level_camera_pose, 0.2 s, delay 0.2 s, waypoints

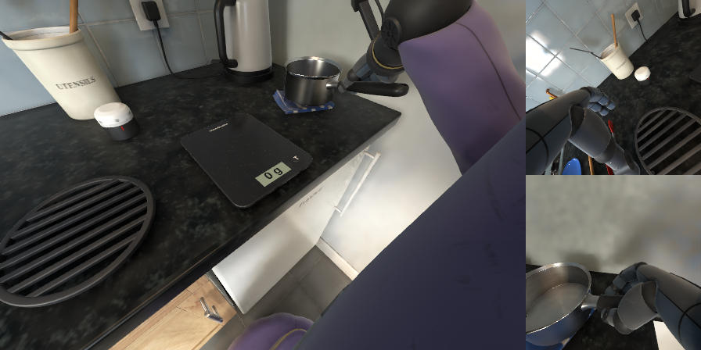R 184 167 405, -36 79 49, 86 8 50, 16, tips 16 25 105, 26 56 106, 7 56 106. L -280 65 93, 0 100 0, 64 0 -77, 83, tips 17 11 104, 26 -92 107, 7 -92 107. Head -40 48. Camera 248, 0 74 67, 100 0 0
R546542351464579549586508550016t500500500i500500500m500500500 L430516273500600500564500423083t500500500i500500500m500500500 E500500

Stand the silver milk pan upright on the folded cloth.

R546542351464579550586508550001t511530486i500480491m500490497 E504501
